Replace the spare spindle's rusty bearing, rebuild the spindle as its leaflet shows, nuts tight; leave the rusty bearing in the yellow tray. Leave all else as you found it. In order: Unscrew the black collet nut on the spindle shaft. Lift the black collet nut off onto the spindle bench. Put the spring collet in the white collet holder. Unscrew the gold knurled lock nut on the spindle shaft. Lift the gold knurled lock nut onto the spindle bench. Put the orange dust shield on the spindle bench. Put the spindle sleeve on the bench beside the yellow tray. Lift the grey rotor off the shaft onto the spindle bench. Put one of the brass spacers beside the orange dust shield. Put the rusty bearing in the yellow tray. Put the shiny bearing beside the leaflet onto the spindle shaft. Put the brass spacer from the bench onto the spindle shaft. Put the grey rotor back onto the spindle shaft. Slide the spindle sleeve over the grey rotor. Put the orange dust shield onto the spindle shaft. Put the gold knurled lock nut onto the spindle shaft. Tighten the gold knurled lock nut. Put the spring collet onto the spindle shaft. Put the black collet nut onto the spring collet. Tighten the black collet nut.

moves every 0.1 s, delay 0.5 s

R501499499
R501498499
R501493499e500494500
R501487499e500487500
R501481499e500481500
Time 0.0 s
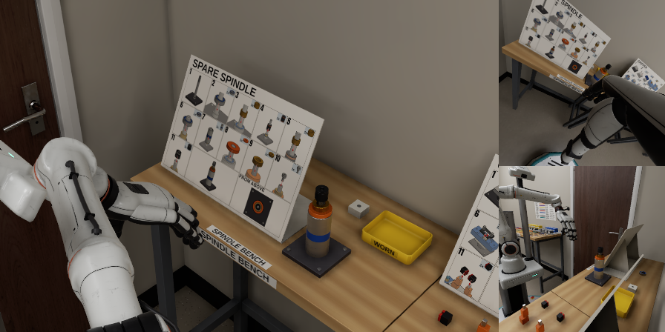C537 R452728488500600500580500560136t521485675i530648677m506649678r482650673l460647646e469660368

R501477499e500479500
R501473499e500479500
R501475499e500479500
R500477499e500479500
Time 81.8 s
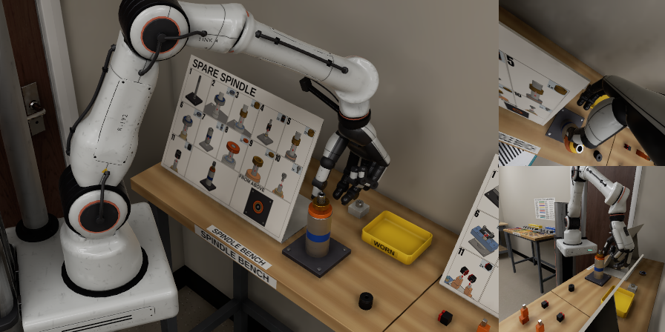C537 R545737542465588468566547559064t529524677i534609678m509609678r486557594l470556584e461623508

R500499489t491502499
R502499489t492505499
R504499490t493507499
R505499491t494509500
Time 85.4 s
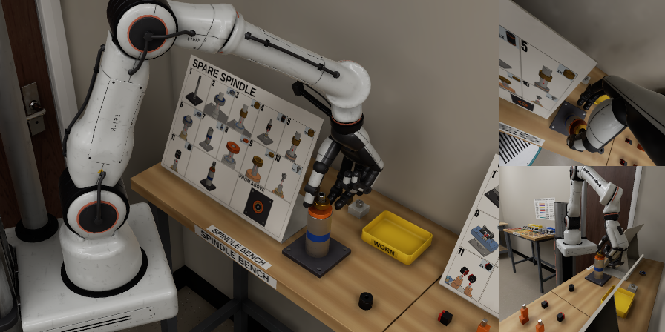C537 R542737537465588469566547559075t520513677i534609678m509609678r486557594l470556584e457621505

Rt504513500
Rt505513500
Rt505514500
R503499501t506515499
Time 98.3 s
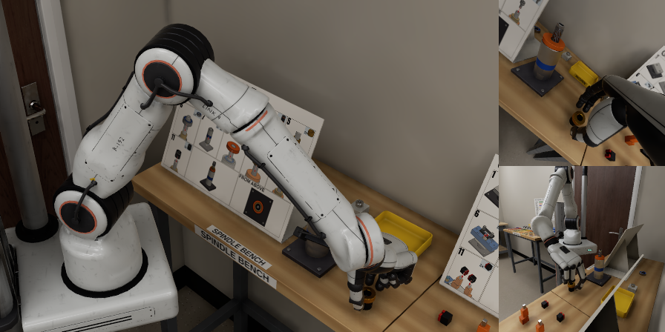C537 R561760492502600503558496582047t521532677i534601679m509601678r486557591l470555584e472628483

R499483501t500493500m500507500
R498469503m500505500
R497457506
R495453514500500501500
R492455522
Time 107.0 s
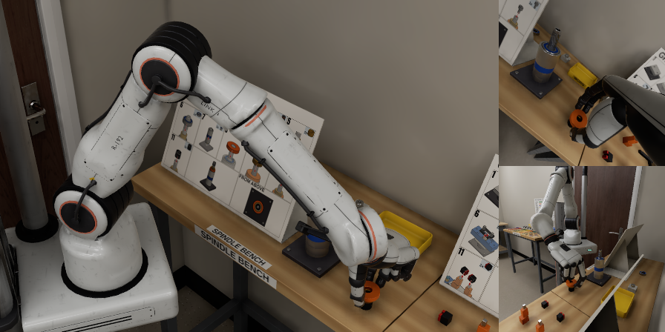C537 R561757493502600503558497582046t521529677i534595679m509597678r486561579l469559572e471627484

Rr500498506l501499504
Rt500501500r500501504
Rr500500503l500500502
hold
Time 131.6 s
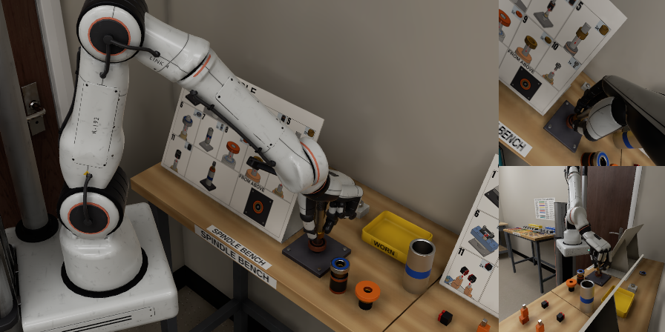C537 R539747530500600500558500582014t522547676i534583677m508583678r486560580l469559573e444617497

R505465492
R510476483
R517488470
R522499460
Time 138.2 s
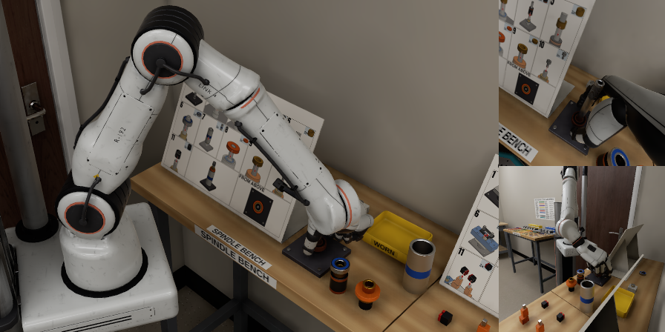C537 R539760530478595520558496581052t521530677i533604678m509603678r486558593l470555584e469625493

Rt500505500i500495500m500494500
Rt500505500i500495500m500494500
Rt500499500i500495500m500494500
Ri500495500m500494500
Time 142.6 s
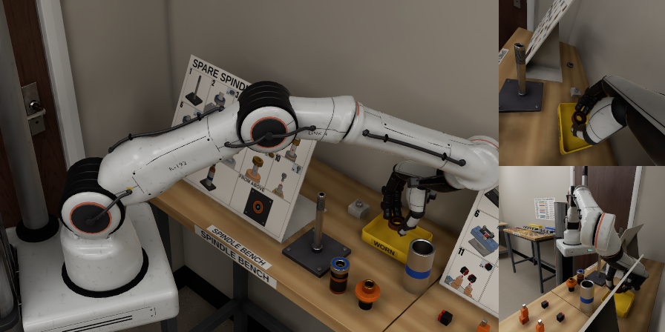C537 R583753539485599500472496596030t521538677i534590678m508590678r485561580l469559572e508664502

R501504499501495496500
R500503499501495496500
R500503499502495496500
R501503499502495496500
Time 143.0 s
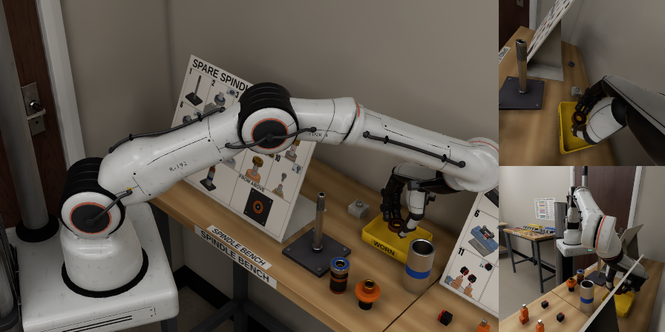C537 R583754539487599500470496595030t521538677i534590678m508590678r485561580l469559572e508664502

R500504499501495496500
R499504499501495497500
R500506500501496497500
R501509499501497498500
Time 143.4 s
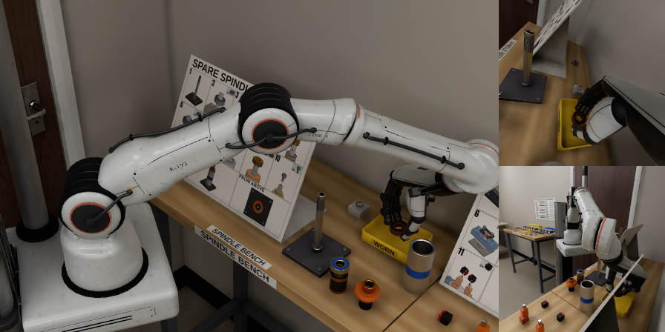C537 R584756539492600501463496593030t521538677i534590678m508590678r485561580l469559572e508664502

R500512499
R500513499t499513497i499494499m500493498
R500508500500500499500t500505499i500498499m500497499
Rt500499500i500501500m500501500
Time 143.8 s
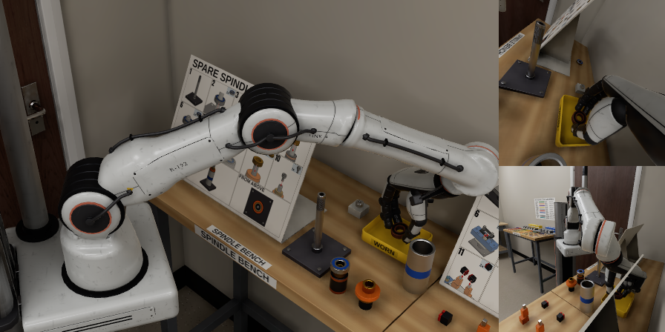C537 R585758538497600503456496590030t521538677i534590678m508590678r485561580l469559572e508665502

Rt500499500i500501500
Rt500499500i500502500m500502500
Rt500498500i500502500m500502500
Rt500495500i500506500m500507500r500499502l500499502
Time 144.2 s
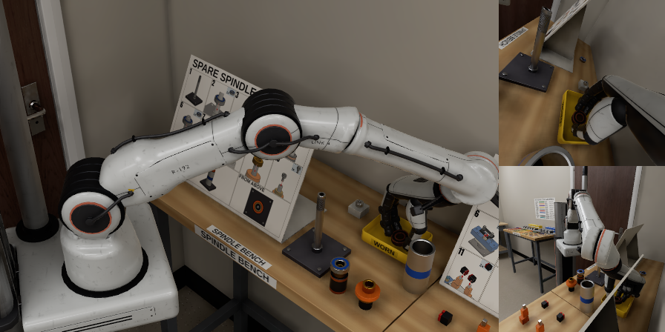C537 R586764538498600503455496589031t521538677i534591678m508591679r485561580l469559572e509667502

Ri500507500m500508499r500500505
Rt500498500m500505499r500499506l501497507
Rr500499504l501499504
Rr501496506l501498507
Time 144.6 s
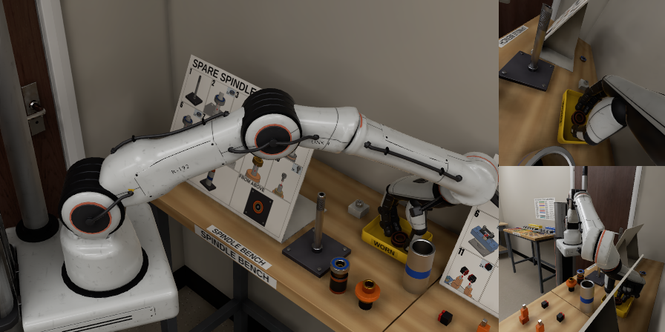C537 R586763538498600503455496589035t521536677i534592678m508593679r485561580l469559572e509667502

Rr500497505l501499506
Rm501500500r500499506l501499506
Rr500500503
Rr500500503
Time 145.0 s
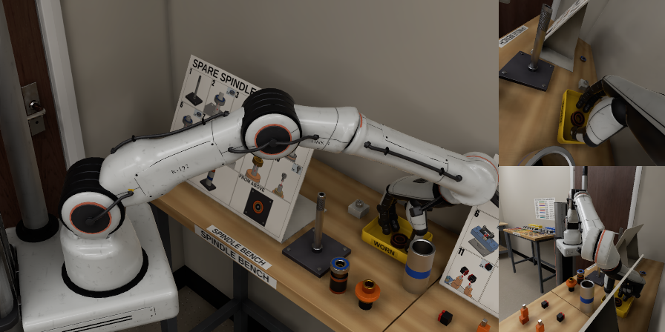C537 R586763538498600503455496589046t521532677i534600678m508600678r486560586l469557578e509667502

R499498500
R499489500r500500501
R499480499
R499478499
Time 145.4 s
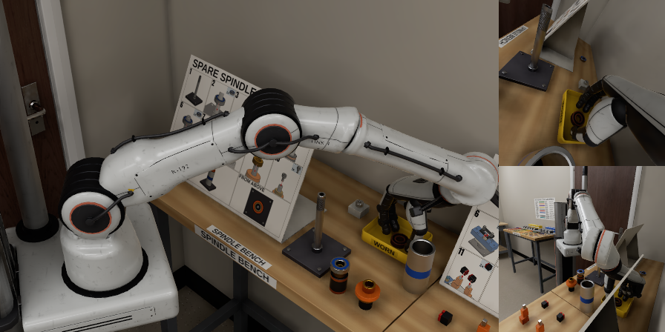C537 R586763538498600503455496589046t521532677i534600678m509600678r486557593l470555585e509667502

R499483500
R499491500
R499496500
hold
hold
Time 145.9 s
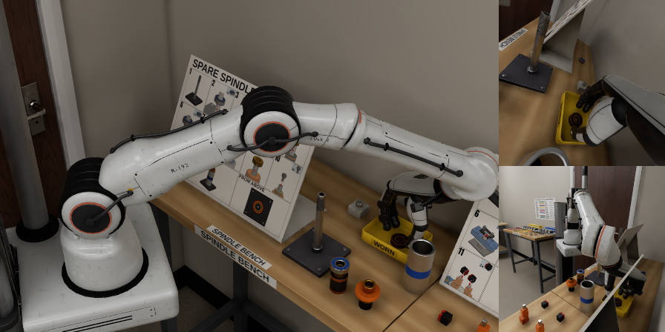C537 R586758538499600503455496589046t521532677i534600678m509600678r486557594l470555585e508664502

Ri500501500
Rt500495501i499508502m499495497
Rt500481502i496523503m498476481
Rt500466501i493532502m498463454
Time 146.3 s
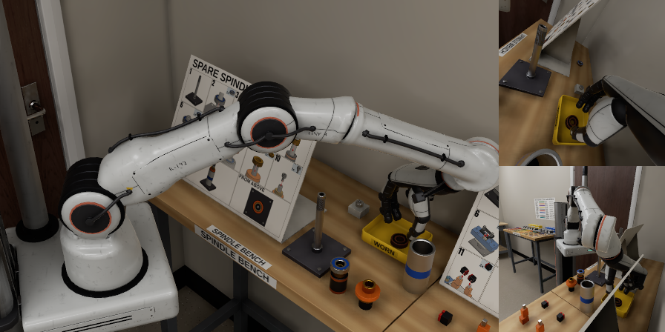C537 R586755538498600503455496589046t521532677i534600678m509600678r486557594l470555585e507664502

Rt501464499i490536497m500473447
Rt501471496i492525495m501489458
Rm502498475
Rt500494498m501499487
hold
R498499501t499506501i499497501m500500498
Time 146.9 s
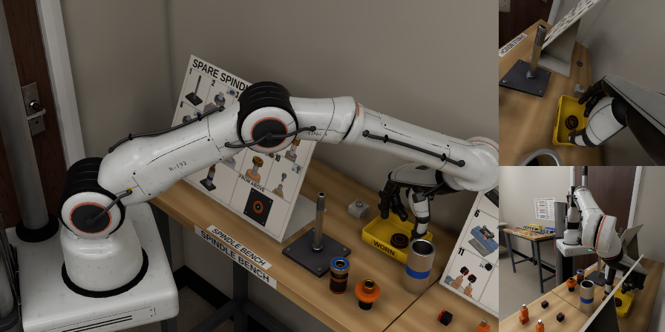C537 R586755538498600503455496589071t521506679i528630681m507566642r486557594l470555585e507664502

R492498510t499512502i499492502
R486496519500499500500t500516501i500488501
R481496525500497500500t500513500i500489500
R480498527500496499500t500510500i500489500
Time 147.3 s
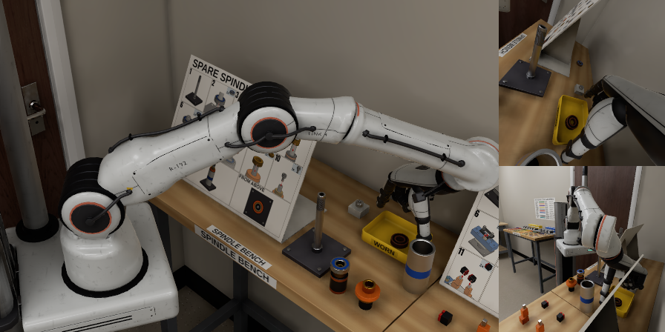C537 R586755538498600503455496589099t522485675i522648676m509562608r486557594l470555585e507664502

R479499527501495499500t500511500i500488500
R478499526501494499500t500513500i500487500
R478500525501493499500t500511500i500488500
R478501526501493500500t500509499i500488496
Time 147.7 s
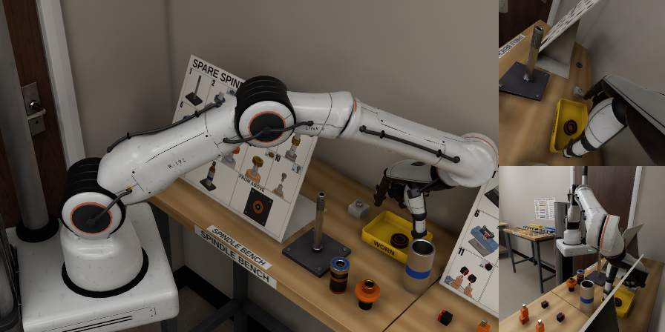C537 R582754544498600503454496589078t521500677i521637678m509562606r486557594l470555585e504659505

R479501526501493500500t500508493i500488489
R479502526501493500500t500509486i501488482
R478502525501493499500t500506487i502489483
R478502524501493499500t500502493i501496491
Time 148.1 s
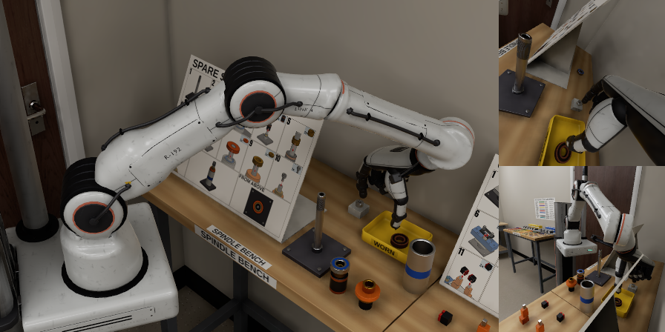C537 R574754554500600504448497585059t521512677i521623678m509562606r486557594l470555585e501654509

R478502525501492499500t502506491i501497497
R478503525501492499500t501505493i500499499
R478503525501493500500t501507494i501496498m500500497r500500498l500500498
R478504524501493500500t500502498i500499500m500500499r499500500l501500500
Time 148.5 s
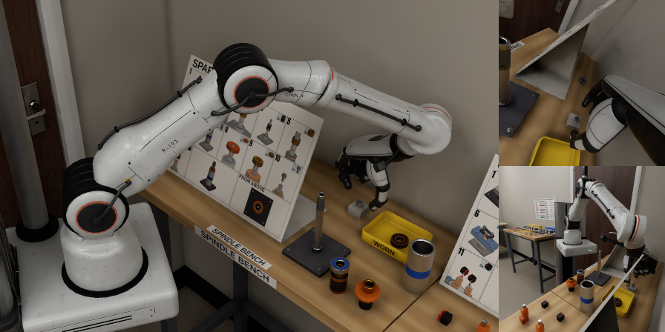C537 R563755567500600504438497578035t522527666i522603662m509562606r486557594l470555585e496650516

R478505524501493499500t500499502i500498500r499500500
R478505524502493499500t500503501i501495499m500500498r500501498l500500498
R478505523502493499500t500498500i500501500m500500501r501500500l500500501
R478506523501493499500t500502498i500498500m500500499r500500499l500500499
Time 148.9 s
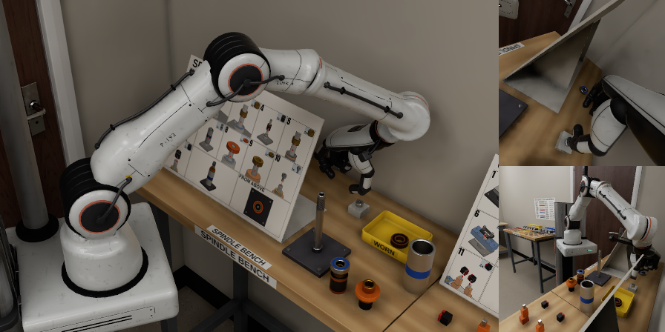C537 R554757578502600505429497570026t523532656i524599656m509562606r486557594l470555585e493649522

R477508523501494500500t501500498i499503501m500500502r500500502l500500501
R478510522501495500500t501501499
R482511517501497499500
R486510512
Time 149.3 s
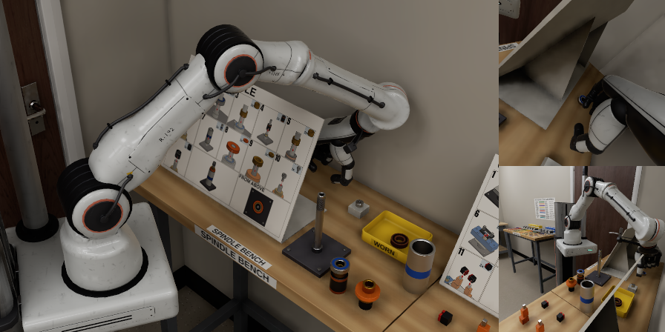C537 R545759588502600506423498563024t523534657i524596656m509562604r485557593l470556584e490648526

R492506506
hold
hold
hold
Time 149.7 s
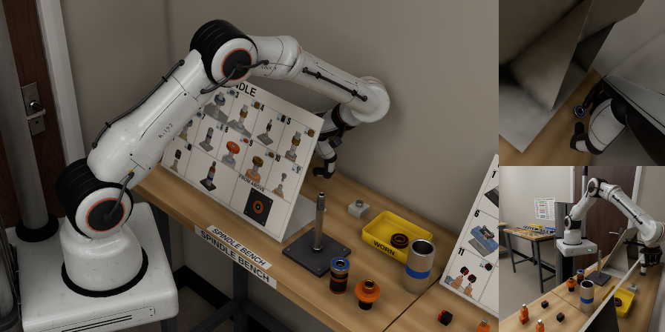C537 R534764599503600507417498555023t524535654i524598656m509562605r486557594l469556584e487649533

hold
hold
R499500499
R499503500
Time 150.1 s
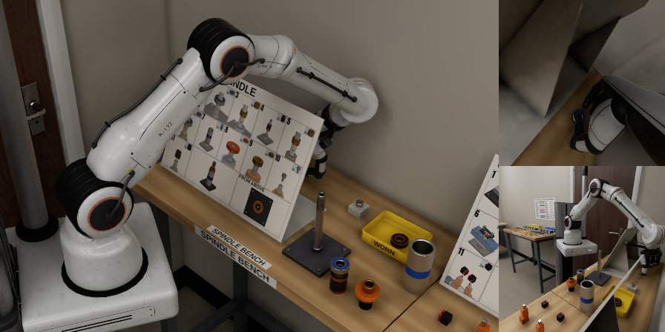C537 R532766602503600508416498555024t524535654i524598656m509562605r486557594l469556584e487649534

R499504500
R499504500
R499504500
R499505500
R500505500
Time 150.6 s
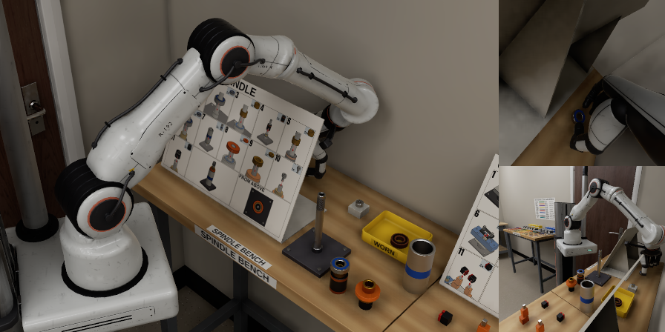C537 R532767602503600508417498555024t524535654i524598656m509562605r486557594l469556584e487649534

R500505500
R499504500
R499499499
Ri500501501
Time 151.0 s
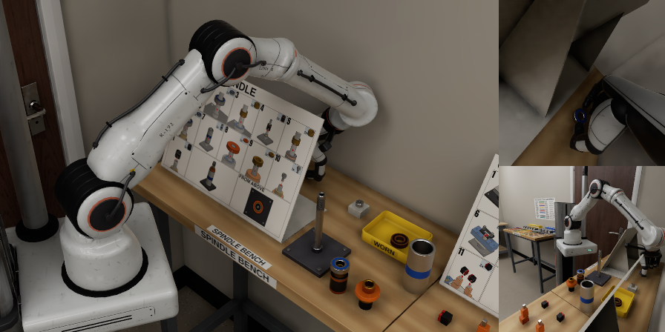C537 R531769602503600508417498555024t524535654i524598656m509562605r486557594l469556584e488650535

hold
Ri500501501
hold
hold
R499500498i500502501
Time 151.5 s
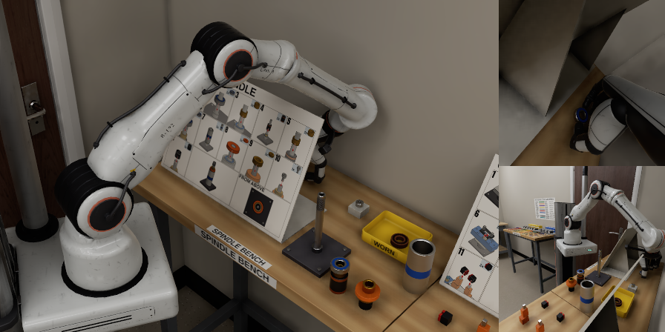C537 R532771603503600508417498555024t524535654i524598656m509562605r486557594l469556584e488651536

R499501498t500504500i500498500
Rt500506500i500495500
hold
Rt500498500i500499500
Rt500500499i500499499m500500499r500500499
Rt500503499i500497499m500500496r500500496l501501497
Ri501496499m500500495l501501496
Rt501504499m500500495r500500496
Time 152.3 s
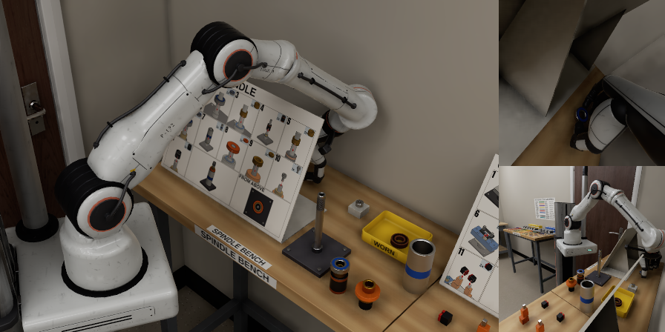C537 R531771603503600508417498555019t524538655i524596656m509562605r486557594l469556584e488651536

Rt501504499i501496499m500500495r500500496l501501496
Rm500500496r500500496
Rm500500496r500501496l501501497
Rm500500496r500501496l500501497
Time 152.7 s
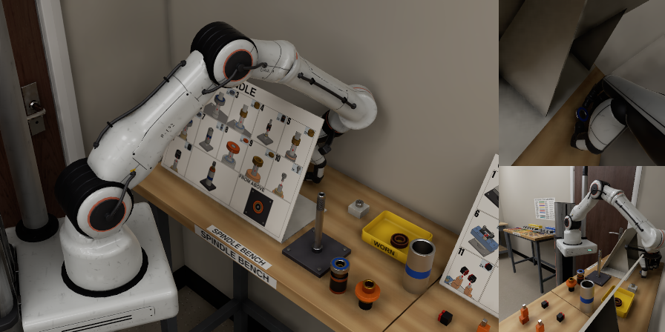C537 R531771603503600508417498555019t524538654i524595655m509562602r486557591l470556582e488651536

R500497499
R500492499m500500496r499501496l500501497
R500483498
R502476496501501501500i500496499m500501497r500501497l500501497
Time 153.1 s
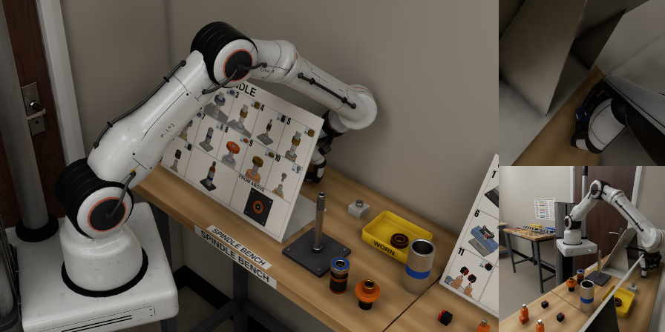C537 R531771603503600508417498555018t524539654i525595655m509562596r486557586l470557577e488651536

R510473485504504503500m500502498r500502498
R520473474507508506500
R523473468506512507500
R522474469503515507500
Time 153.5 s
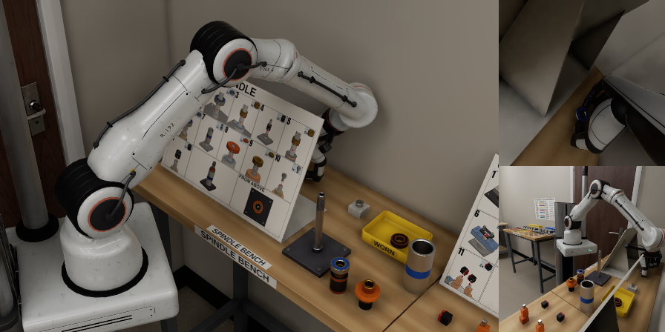C537 R532769603503600508417498555018t524539654i525595656m509562592r486558582l469559574e488651535

R519475470501517506500
R516477471500517505500
R513478472499516505500
R512479473498516504500
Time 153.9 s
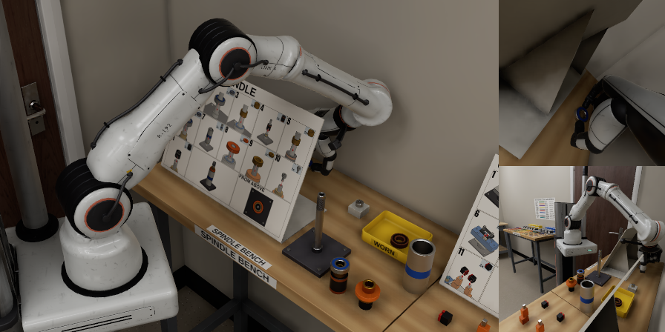C537 R538758595498599515422489561019t524539654i524595656m509564589r486560580l469560572e488647529

R511480473497517504500
R509480474496517504500
R507481475496516503500
R505481475496516502500
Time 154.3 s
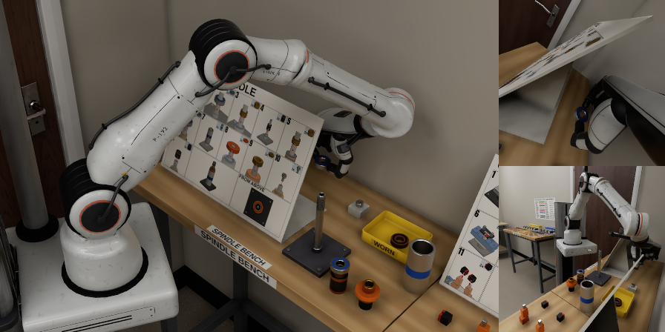C537 R546746582493598518443482580019t524539654i524595656m509564589r486560580l469560572e488641517

R504481474496517501500
R502481474496517501500
R500483474496516501500
R499484474496517500500
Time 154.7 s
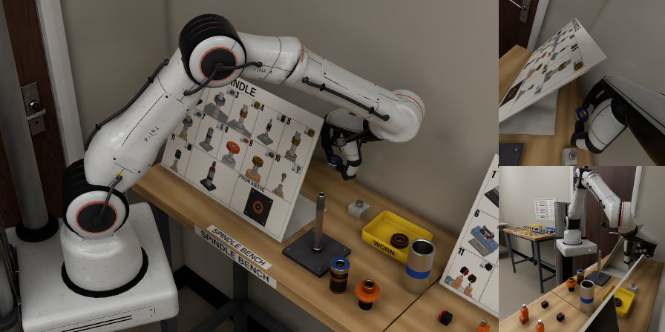C537 R551738570491599515467483593019t524539654i524595656m509564589r486560580l469560572e482635510

R496484474495517499500
R493484475495516499500
R491485475495516498500
R489486475495517497500
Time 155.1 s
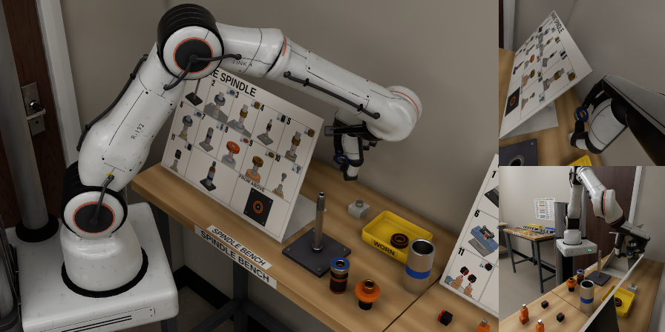C537 R553730559492599511493488599019t524539654i524595656m509564589r486560580l469560572e473628504

R486487475496517497500
R483489475496516496500
R482493475495516496500
R481496476495515495500
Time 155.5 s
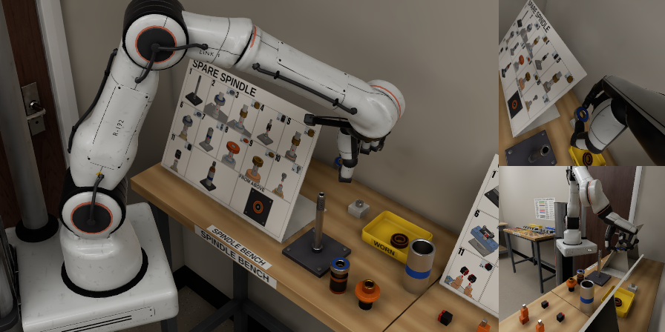C537 R551724548496600507519494598019t524539654i524595656m509564589r486560580l469560572e459621500

R482504480496513495500
R484511484497511496500
R491516491498506498500
R497517497
